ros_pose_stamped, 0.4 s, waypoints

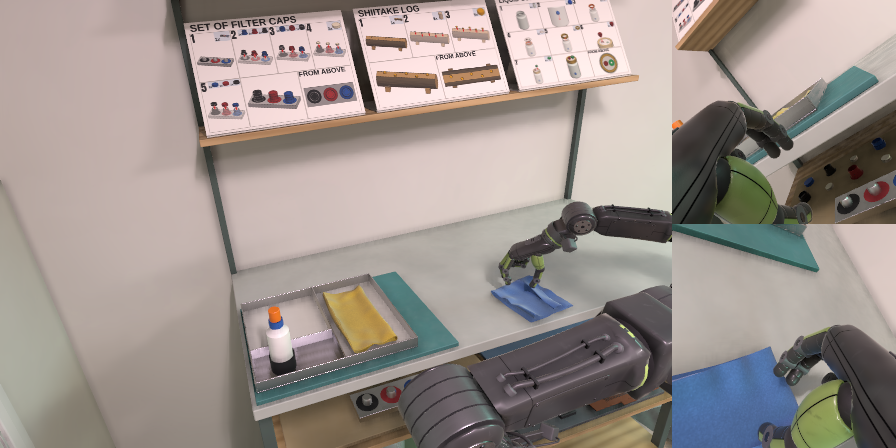R 542 1 49, 4 3 -100, 69 73 5, 44, tips 15 17 125, 24 77 126, 6 76 125, -10 41 66, -21 39 60. L 311 381 1, 70 5 -71, -71 -5 -70, 52, tips 15 -13 124, 23 -80 125, 6 -81 125, -10 -40 66, -21 -39 60. Base. Camera -248 731 699, 88 -26 -41, -32 -94 -9
right_pose: {position: {x: 0.5424, y: 0.0007, z: 0.0489}, orientation: {x: 0.369, y: 0.929, z: 0.023, w: 0.011}}
right_gripper: {position: 0.0439}
right_thumb: {thumb_x: 0.0148, thumb_y: 0.0174, thumb_z: 0.1245}
right_index: {index_x: 0.0236, index_y: 0.0765, index_z: 0.1257}
right_middle: {middle_x: 0.0064, middle_y: 0.0761, middle_z: 0.1254}
right_ring: {ring_x: -0.0102, ring_y: 0.0405, ring_z: 0.0661}
right_little: {little_x: -0.0215, little_y: 0.0393, little_z: 0.0598}
left_pose: {position: {x: 0.3108, y: 0.3813, z: 0.0010}, orientation: {x: -0.678, y: 0.630, z: -0.257, w: 0.279}}
left_gripper: {position: 0.0520}
left_thumb: {thumb_x: 0.0151, thumb_y: -0.0134, thumb_z: 0.1244}
left_index: {index_x: 0.0234, index_y: -0.0800, index_z: 0.1254}
left_middle: {middle_x: 0.0060, middle_y: -0.0807, middle_z: 0.1253}
left_ring: {ring_x: -0.0097, ring_y: -0.0404, ring_z: 0.0664}
left_little: {little_x: -0.0208, little_y: -0.0390, little_z: 0.0599}
base: {forward: 0.0000, left: 0.0000, turn_left: 0.000}

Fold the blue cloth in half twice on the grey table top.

right_pose: {position: {x: 0.5203, y: -0.0089, z: 0.0498}, orientation: {x: 0.233, y: 0.972, z: 0.021, w: 0.003}}
right_gripper: {position: 0.0453}
right_thumb: {thumb_x: 0.0148, thumb_y: 0.0165, thumb_z: 0.1245}
right_index: {index_x: 0.0235, index_y: 0.0763, index_z: 0.1257}
right_middle: {middle_x: 0.0064, middle_y: 0.0771, middle_z: 0.1254}
right_ring: {ring_x: -0.0102, ring_y: 0.0406, ring_z: 0.0658}
right_little: {little_x: -0.0212, little_y: 0.0393, little_z: 0.0591}
left_pose: {position: {x: 0.3107, y: 0.3814, z: 0.0011}, orientation: {x: -0.678, y: 0.630, z: -0.258, w: 0.279}}
left_gripper: {position: 0.0515}
left_thumb: {thumb_x: 0.0152, thumb_y: -0.0129, thumb_z: 0.1244}
left_index: {index_x: 0.0234, index_y: -0.0806, index_z: 0.1254}
left_middle: {middle_x: 0.0060, middle_y: -0.0808, middle_z: 0.1253}
left_ring: {ring_x: -0.0097, ring_y: -0.0405, ring_z: 0.0668}
left_little: {little_x: -0.0209, little_y: -0.0389, little_z: 0.0594}
base: {forward: -0.0001, left: -0.0002, turn_left: 0.001}
